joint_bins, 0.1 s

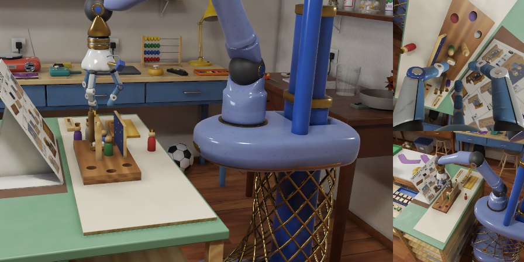R joints -39 28 -43 95 21 64 -9, 525 62 190, 1 0 -100, 100 0 1, 44, tips 0 -29 146, 26 15 146, -26 15 147. Torso joints 507. Base. Camera 696 1396 521, -31 -90 -29, -95 31 4

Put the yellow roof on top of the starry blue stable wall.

134 126 127 134 127 124 119 78 128 128 128 128 128 128 128 128 128 128 128 128 128
